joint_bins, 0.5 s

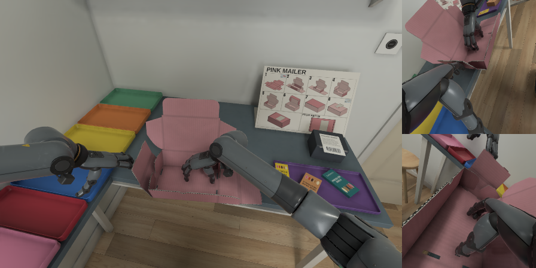R joints 47 18 -50 78 69 -63 -37, 560 83 798, 1 1 -100, 5 100 1, 79, tips 17 -2 124, 28 93 125, 6 95 124, -17 95 121. L joints -7 109 -17 128 94 -32 -6, 438 352 887, -11 10 -99, -78 61 15, 96, tips 17 37 106, 32 -130 107, 6 -131 107, -20 -130 104. Torso joints 639. Base. Head 9 41. Camera 130 12 1403, 74 11 -66, 15 -99 0

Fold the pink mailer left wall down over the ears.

128 128 128 128 128 128 128 172 128 128 128 128 128 128 128 128 128 128 128 128 164 77 127 96 158 71 40 255 128 128 128 128 128 128 128 128 128 128 128 128 128 128 128 128 128 128
